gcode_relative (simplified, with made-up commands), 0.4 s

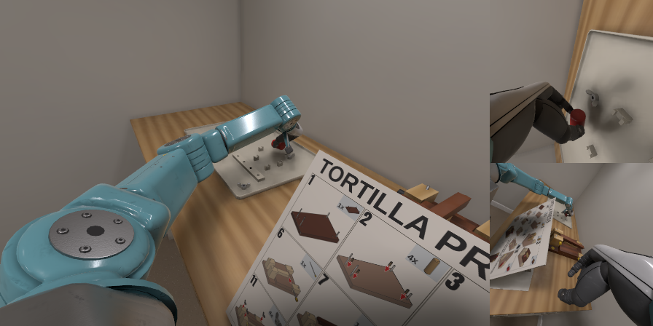R 419 -200 303, 0 0 -100, 50 87 0, 17, tips 15 24 124, 15 69 125, 7 44 74. L 635 645 50, -4 63 -78, -100 -7 0, 14, tips 15 -25 124, 15 -63 125, 7 -45 62. Base. Head 60 31. Camera 164 78 409, 43 74 -52, 87 -50 0

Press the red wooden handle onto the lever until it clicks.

T1 G91 G1 X0.0 Y0.0 Z0.0 A0.0 B0.0 C0.0 S17.4
T2 G91 G1 X5.5 Y3.9 Z-11.5 A7.0 B0.2 C-9.4 S0.0
